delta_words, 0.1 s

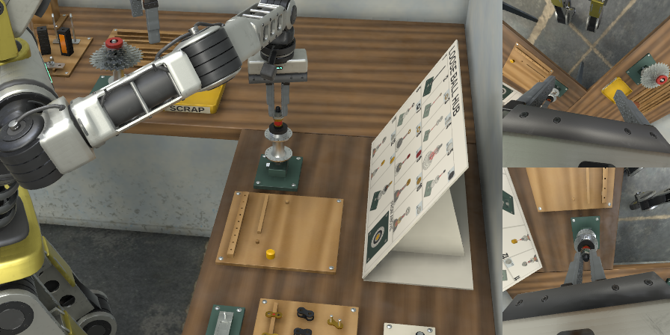R 26 893 1391, 0 100 0, -100 0 -2, 14. L -223 722 1439, 0 100 0, -37 0 93, 110. Base. Camera 1046, -2 60 80, 100 3 0

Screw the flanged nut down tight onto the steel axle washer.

R down 1 open 10 L right 0 B500500500
